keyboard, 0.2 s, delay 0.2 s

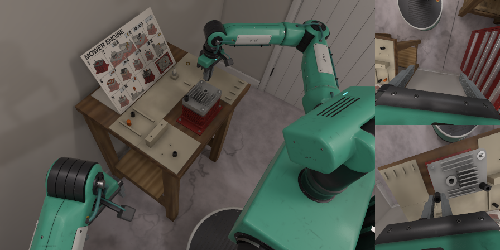R 119 794 777, -1 100 0, -65 0 -76, 16. L -173 642 170, 0 100 0, -58 0 -82, 110. Base. Camera 971, 4 83 55, 100 -4 0

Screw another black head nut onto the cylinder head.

R> d16 f3 s14 q12 x16
